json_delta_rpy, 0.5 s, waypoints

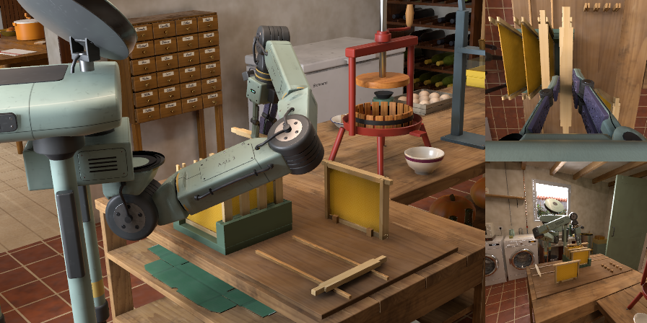R 550 297 1092, -12 23 -97, 88 48 1, 21. Base. Camera 242 -1408 1583, 14 94 -31, 99 -16 -5

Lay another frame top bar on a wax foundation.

{"arm": {"position": {"x": -104.9, "y": -18.0, "z": -28.1}, "rotation": {"roll": -0.2, "pitch": 0.7, "yaw": 0.1}, "grip": 0.00}}
